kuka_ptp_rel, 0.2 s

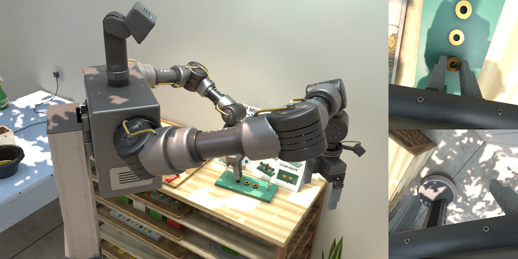R joints 121 42 -115 97 -84 22 141, 533 -354 373, 0 0 -100, 0 -100 0, 110. L joints 79 28 -111 87 -53 -10 101, 552 200 53, 12 -12 -99, -72 -69 0, 21. Torso joints 896. Base. Camera -66 -1075 1029, 27 84 -47, 95 -30 2

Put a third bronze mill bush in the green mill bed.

R: PTP_REL {A1 -0.02, A2 0.04, A3 -0.03, A4 -0.06, A5 0.02, A6 -0.01, A7 -0.09}
L: PTP_REL {A1 -0.37, A2 -0.13, A3 -0.06, A4 -0.47, A5 0.29, A6 -0.06, A7 -0.33}
L: GRIP(12.8)
